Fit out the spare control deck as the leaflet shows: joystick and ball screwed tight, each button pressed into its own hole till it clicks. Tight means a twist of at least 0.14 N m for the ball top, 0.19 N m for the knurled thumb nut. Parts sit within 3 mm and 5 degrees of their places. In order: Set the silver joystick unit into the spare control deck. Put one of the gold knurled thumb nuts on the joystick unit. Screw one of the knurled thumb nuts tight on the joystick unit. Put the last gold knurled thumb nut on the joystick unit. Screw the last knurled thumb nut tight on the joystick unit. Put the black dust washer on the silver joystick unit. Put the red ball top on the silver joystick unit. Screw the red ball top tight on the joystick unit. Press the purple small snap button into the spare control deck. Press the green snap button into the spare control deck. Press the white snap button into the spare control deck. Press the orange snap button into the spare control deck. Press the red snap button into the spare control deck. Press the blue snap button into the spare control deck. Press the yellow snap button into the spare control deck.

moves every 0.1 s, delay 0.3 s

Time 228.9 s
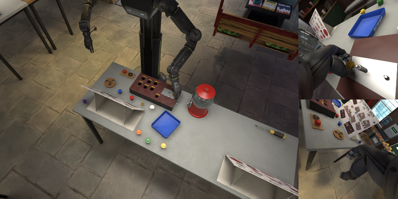C558 R373786559500600500521500402050t513508604i520571606m505571605r492534556l482533550e372726653 L545806455500600499460501592023t512478604i519443605m505442605r492466555l482467550e577732534

L501498501500557501500t499489497r500500498
L502497500499543501500m500507498r500500498l500500498
L503497500498531501500t497491497r500500498l500500498
L504497500498525500500
L505497499499523500500
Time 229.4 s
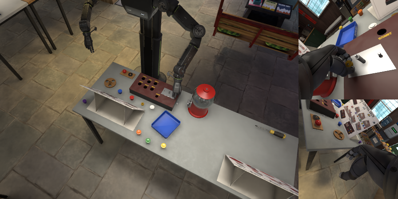C558 R374786559500600500521500402050t513508604i520571606m505571605r492534556l482533550e372726653 L544806456500600500522500598017t515473603i520445605m505443604r492466551l483467546e582720530

L505498498499523500500t494491497i500502499m501508497r500499498l500499499
L503498498499531500500
L502498499499542501500
L501498499499554502500
L501498499500563503500t492491497i499506499m500507498r500499499l500499499
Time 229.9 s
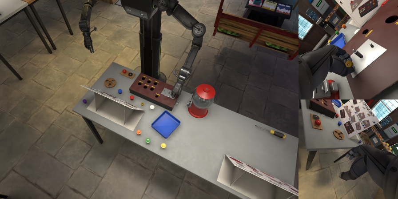C558 R373786559500600500521500402050t513508604i520571606m505571605r492534556l482533550e372726653 L545806456500600500556500583016t516473603i520446605m505443605r492466549l482467544e582714526

L499498501500558503500
L498498503500541503500t498491497i498509498m500505498
Lt502492498i498511497m500503499r499499500
Lt504492498
Li499509498
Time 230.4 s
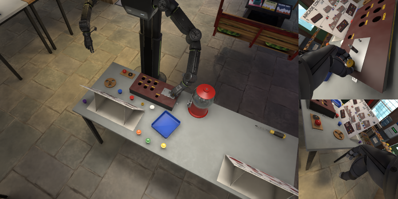C558 R374786558500600500521500402050t513508604i520571606m505571605r492534556l482533550e372726653 L546806454500600499595500532016t509473603i521442605m505446604r492465547l482465543e573725523

Lt505490498i499508498
hold
L499499503500499499500t503494499i500504499m500502499
L499498504500497499500t500499500i500501500m500501500
L499499504500486499500t500500499i500499500m500499500
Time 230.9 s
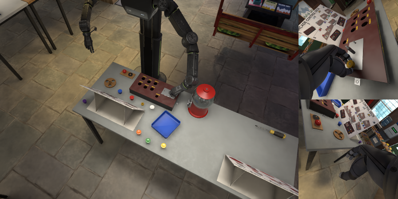C558 R374786558500600500521500402050t513508604i520571606m505571605r492534556l482533550e372726653 L546806454498600499599502513016t509474603i520444605m505446604r491464547l482465543e568727520

L500499503500467500500t500501500i500499500m500499500
L500499503500452500500t501501500i500498500m500498500
L500499502500445500500t501502500i500497500m500498500
L499499502500445501500e526465507
L498498501499452502500
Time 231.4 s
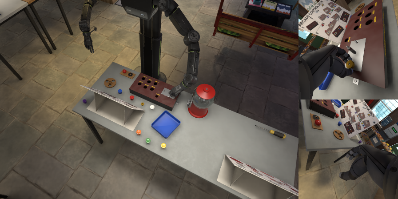C558 R373786559500600500521500402050t513508604i520571606m505571605r492534556l482533550e372726653 L546806455499600499595501530020t507476603i520443605m505444605r491464547l482465543e572726522

L498498502498461502500
L498498503498470502500
L497498504499475503500
L497498503499477503500t500501500r500500501l500500501
L499498501499477502500t502502501i500501500m500499500r500502503l500500502
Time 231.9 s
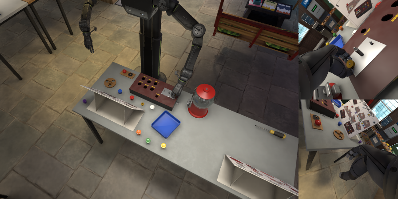C558 R373786559500600500521500402050t513508604i520571606m505571605r492534556l482533550e372726653 L546806455502600499558500582024t508478603i520440605m505442605r491464547l482465543e581715526

L500499500499470500500l500500502
L500499499499457500500
L501499499499443499500t501500500r500500501
L502498499498434499500l500501501
L502497500498440499500t503496500i500504500m501499500r500500505l501502505
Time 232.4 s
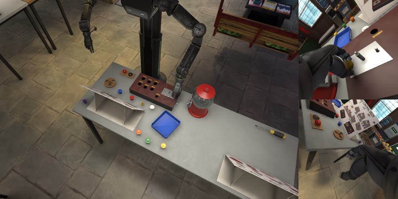C558 R374786559500600500521500402050t513508604i520571606m505571605r492534556l482533550e372726653 L545806456499600500528500596026t510480604i520441605m505441605r491466550l481465545e583715528

Lt503494499i500503499m500502499
L501498502499491499500t503489498i499505499m500505499r500500501l501500501
L501499501499523500500t502486496i499506498m500507498r500500498l501500498
L501500501500548500500t501492498i499504499m500503499
L500500501501562500500t501491498i500504499r500500498l500500498
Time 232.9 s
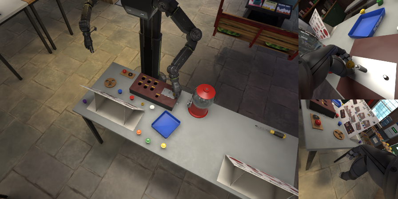C558 R373786559500600500521500402050t513508604i520571606m505571605r492534556l482533550e372726653 L545806455500600499460501592021t512477604i520444605m505442604r491466554l482467549e578729532

L500499501500562500500t499490497i500505499m500503499r500500498l500500498
L501498501499550501500t498489497i499507499m500505499r500500498
L503497500498537501500t497491497i499505499m500507498r500500498l500500498
L504497499498527501500t497490497i499505499m500509497r500499498
L505498499499523501500t496490497i500503499r500499498l500499498
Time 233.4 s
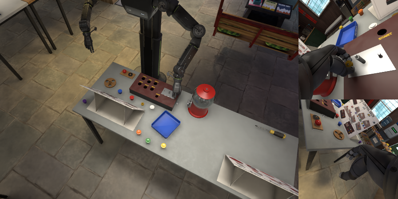C558 R374786559500600500521500402050t513508604i520571606m505571605r492534556l482533550e372726653 L544806456501600500521500598017t515473603i520445605m505442604r491466551l482467546e582720530

L505498498499521500500
L505498498499521500500
L503498498499529500500t494490497r500499499l500499499
L503498498499540501500
L502498498499552501500t493490497r500499499
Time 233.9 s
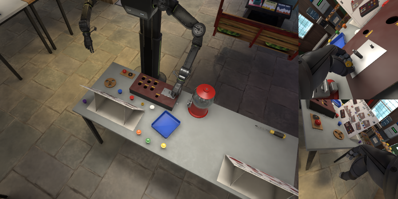C558 R373786559500600500521500402050t513508604i520571606m505571605r492534556l482533550e372726653 L545806456500600500554500584016t516473604i520446605m505443604r492465548l482466543e581713525

L501498499499561502500
L500499500499559503500
L498498502499543503500t496489496i499508498m501505499
hold
Lt502490497i499509498
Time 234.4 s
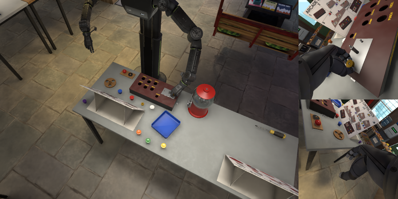C558 R374786559500600500521500402050t513508604i520571606m505571605r492534556l482533550e372726653 L546806455501600500591500540017t511474604i520443605m504445604r492464547l482465543e577722525

hold
hold
Lt504488497
Lt503493498i499504499m500502499
Lt500499500i500501500m500501500
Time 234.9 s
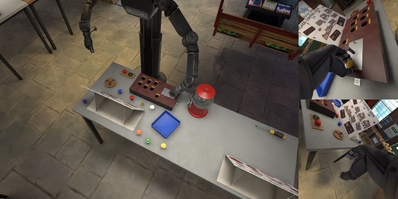C558 R374786558500600500521500402050t513508604i520571606m505571605r492534556l482533550e372726653 L546806454498600499599502513016t508474604i520445605m505446604r492464547l482465543e568726520

Lt500501500i500499500m500499500
Lt500501500i500498500m500498500
L500499502t500501500i500497500m500498500
Lt500501500i500497500m500498500
Lt502505500i500496500m500495500r500500501l500501502
Lt504505500r500501503l500501503
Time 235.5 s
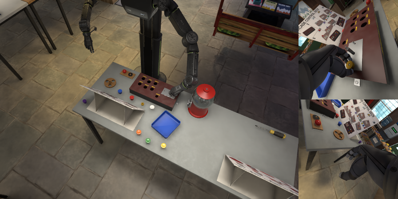C558 R374786559500600500521500402050t513508604i520571606m505571605r492534556l482533550e372726653 L546806455498600499599502512021t507477604i520443605m505444605r492464547l482465543e568726520

Lt504504500m500497500r500503504l501502504
Lr500501505l501501504
L501499501500492500500t502500500
L501500501500474500500r500499503l500500502
L500499501500455500500r500500502
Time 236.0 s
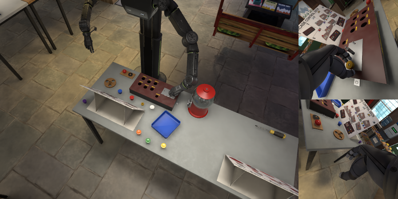C558 R373786559500600500521500402050t513508604i520571606m505571605r492534556l482533550e372726653 L546806455498600499599502513031t511482604i520439605m505439605r492466551l482467546e568726520

L500499502500444500500l500500501
L499498502500443501500t500498500i500503500m500502500r500500501l500500501
L498497502499460502500t500496500i499505500m500504500r500500501
L497498502499480502500
L498498501499496502500t500497500i500505500m500504500
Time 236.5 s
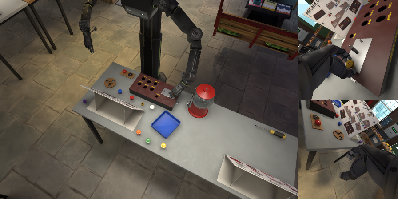C558 R374786559500600500521500402050t513508604i520571606m505571605r492534556l482533550e372726653 L546806455500600500585500553031t512482604i520439605m505439605r492466555l482467549e576723525

L499499501499505501500t500497500i500505500m500504500
L500499501499513500500t500497500i500505500m500504500
L500499502500521500500t500501500i500501499m500504500
L500499502500526500500t500496499i499504499m500502499
L500499501500529500500t501483495i499510497m500507497r500500498l501500499e484515491
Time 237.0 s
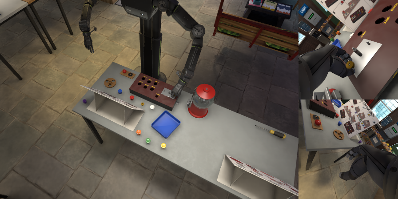C558 R373786559500600500521500402050t513508604i520571606m505571605r492534556l482533550e372726653 L545806455499600499571502571021t512478604i520445606m505445605r492466555l482467550e581718527

L500499502500530500500t503472489i498516495m500512494l501500498
L500499501500530500500t502478492i498514495m500511495r500500497
L500499501500530500500t500480493i498512496m500510496l501500498
L500499501500529500500r500500498l500500498
L500498501500522500500t497479492r500500498
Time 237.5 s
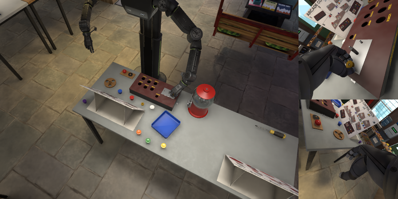C558 R374786559500600500521500402050t513508604i520571606m505571605r492534556l482533550e372726653 L546806455499600499590501543016t515475604i521447605m505446605r492466554l482467548e577723526

Lt497480493i497512496m500508497r500500498l500500498
Lt497477491i497513495m500509496r500500498
Lt497474489i497515494m500510495r500500498l500499498
Lt497472487i497517493m500512494r500500498
Lr500499498
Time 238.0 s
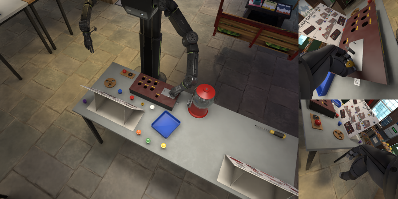C558 R373786558500600500521500402050t513508604i520571606m505571605r492534556l482533550e372726653 L546806455498600500599502514016t516476604i520447605m504447604r492466551l482467545e569727520

Lt497479492i498513496m501509497
Lt499493498i500505499m501503499r500500501
Lt500501500i501500500m500499500
Lt500501500i500499500
L500499502t499502500i500498500m500498500
Li500498500m500498500
Lt499505500i500494500m500495500r500500501l500500501
Lt498504500m501494500r500500503l500501503
Lt497503500
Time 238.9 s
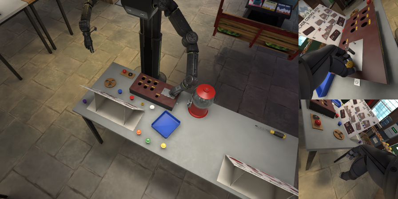C558 R373786559500600500521500402050t513508604i520571606m505571605r492534556l482533550e372726653 L546805455499600500599501513020t517478604i520444606m504445605r492466549l482466544e568727520

Lm501498500r500500503
L500499501500497500500r499500503l500500501
L500500501500480500500r500500502l500500501
L501500501500460500500r500500502l500500501e534484521
L501500501500446500500l500500501
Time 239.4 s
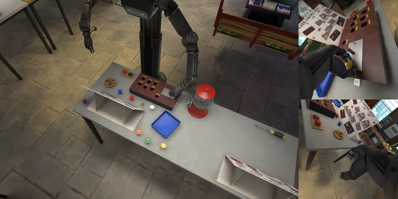C558 R373786559500600500521500402050t513508604i520571606m505571605r492534556l482533550e372726653 L546805455499600500599501513031t514482604i520438606m505439605r492466552l482467547e568727520

L501499502499441500500i500503499l501500503
L499499503499454502500t499496500i500507499m501504500
L498499503498474503500i500506500
L498498502498492503500i500504500m500504500
L499499502499502501500t500497500i500498500m500504500
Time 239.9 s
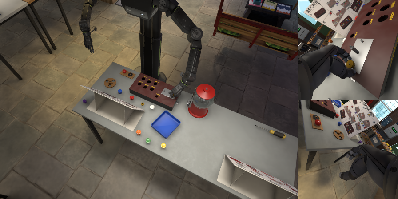C558 R374786559500600500521500402050t513508604i520571606m505571605r492534556l482533550e372726653 L546806455501600500583499556030t513482604i520439606m505439605r492466555l482467549e578721526

L500498502500511500500t500497501m500504501
L501499501500519500500t500497500m500504500
L500499501500525500500t501495499i499504499m500502499l500500499
L500500501500528500500t501488496i499509498m500506497r500500498l500500498
L499500502500530500500t501481493i498511497m499509495
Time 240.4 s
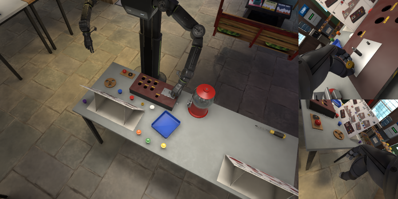C558 R373786559500600500521500402050t513508604i520571606m505571605r492534556l482533550e372726653 L545806455499600498571502570022t512478604i520442605m505444605r492466555l483467550e581718527

L499499502500530501500t500480492i499510497m499511495r500500497l500500498
L500499502500531501500t499479492i499511497l500500498
L500498501500530500500r500500498
L499498501500524500500t499477491i498513497m501512496r500500498l501500498
Lt499474489i498514496m501513495r500500498
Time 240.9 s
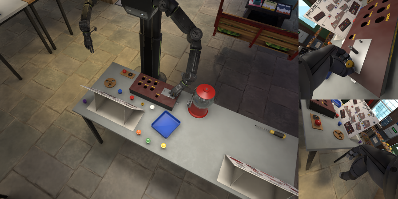C558 R374786558500600500521500402050t513508604i520571606m505571605r492534556l482533550e372726653 L546806455499600499591501541017t515475604i520444605m504446604r492466553l482467548e576724525

Lt499472487i497516494m501513494r500500498l500500498
L500499503500503500500i498515495r500500498l500500498
L500499503r500499498
Lt497472487l500499499
hold
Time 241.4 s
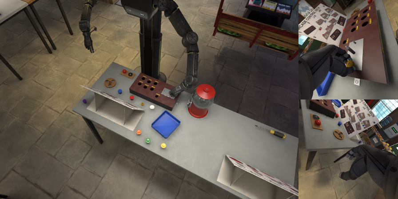C558 R374786558500600500521500402050t513508604i520571606m505571605r492534556l482533550e372726653 L546806455498600500599502514016t516475604i520445605m505447604r492466550l483467546e568727520

Lt499475489i497513495m500512495r499499499
Lt498488496i499506498m500505498
Lt500501500i501500500m500499500r500501500l500501500
Li501499500r501501501
Lt500501500i500498500m500499500
Lt500501500i500497500m500499500
L500499501t500503500i500496500m500497500
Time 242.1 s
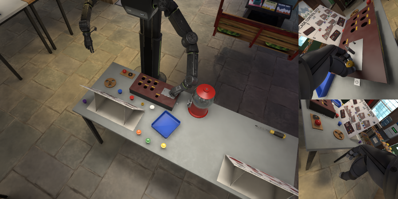C558 R374786559500600500521500402050t513508604i520571606m505571605r492534556l482533550e372726653 L546806455498600500599502513019t516476604i521445605m505445605r492466548l482466544e568728520

Lt500503500i500497500m500497499
hold
Lt499502500i499499500m500499500r500500502l500500502
Lt497500500i499501500r499500507l500500506
L500499501500498500500t497499500i499501500m500499501
L500499501500495500500t498495500i499503500m500501500r499499503l500499503
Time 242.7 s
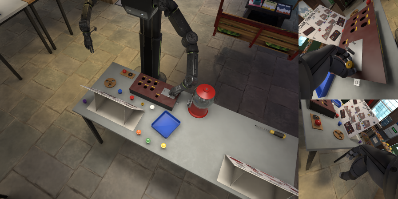C558 R374786559500600500521500402050t513508604i520571606m505571605r492534556l482533550e372726653 L546806455498600500599502513026t516480604i521441605m505441604r493466549l482467544e568728520

L501500501500481499500t499496500i499502500r500500501l500500501e519492511
L501500501500462499500t500499500i499500500m500501500
L501499501500450500500t500503500i500498500m500499500
L500499502500447501500
L499499502499449501500
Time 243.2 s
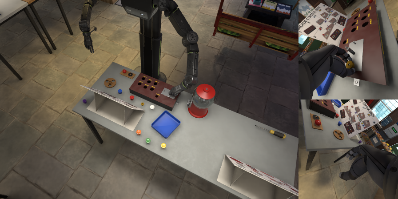C558 R373786559500600500521500402050t513508604i520571606m505571605r492534556l482533550e372726653 L546806455498600500598502518023t513478604i520443605m505441605r492466555l482467549e570727521

L499499502499456501500
L499499502498464501500
L498499502499471502500i500499500
L497499502499475503500
L497499502499477502500
